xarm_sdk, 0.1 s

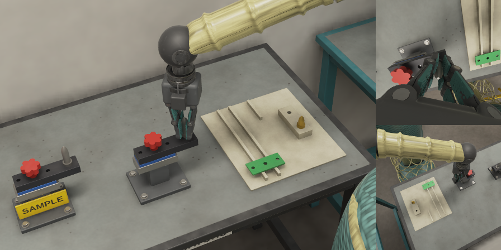R 604 285 1002, 0 0 -100, -43 -90 0, 11. Camera -453 502 1996, 72 -15 -68, -25 -97 -5
arm.set_servo_cartesian([604.2, 285.4, 1002.3, -180.0, -0.2, -25.3])
arm.set_gripper_position(83)

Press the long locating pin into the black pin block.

arm.set_servo_cartesian([604.3, 285.3, 990.1, -180.0, -0.1, -25.3])
arm.set_gripper_position(1)
